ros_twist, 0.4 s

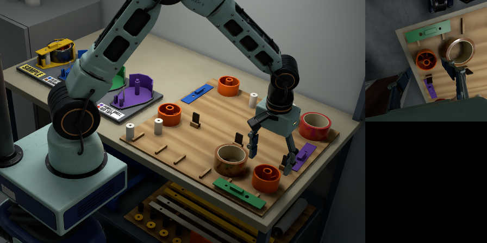R 404 -337 99, 10 1 -99, 0 100 1, 93. Base. Camera -630 -768 954, 67 47 -57, 61 -79 7

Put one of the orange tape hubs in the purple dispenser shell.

twist: {linear: {x: 0.000, y: 0.002, z: -0.093}, angular: {x: 0.00, y: 0.00, z: 0.00}}
gripper: {position: 0.093}
cmd_vel: {linear: {x: 0.000, y: 0.000}, angular: {z: 0.000}}
